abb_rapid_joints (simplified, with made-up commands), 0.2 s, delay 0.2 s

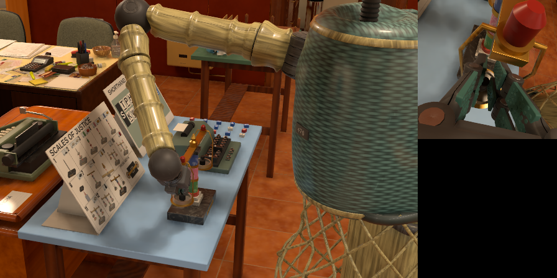R joints 103 38 41 128 -83 -93 -151, 415 -292 155, -42 -61 -68, -82 57 -1, 13. Torso joints 798. Base. Camera 889 1096 997, -34 -84 -42, -93 36 3
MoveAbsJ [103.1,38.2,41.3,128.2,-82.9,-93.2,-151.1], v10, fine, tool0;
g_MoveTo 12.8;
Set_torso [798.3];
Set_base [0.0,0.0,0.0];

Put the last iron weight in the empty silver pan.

MoveAbsJ [103.0,38.0,41.4,128.0,-82.8,-93.1,-151.1], v10, fine, tool0;
g_MoveTo 27.8;
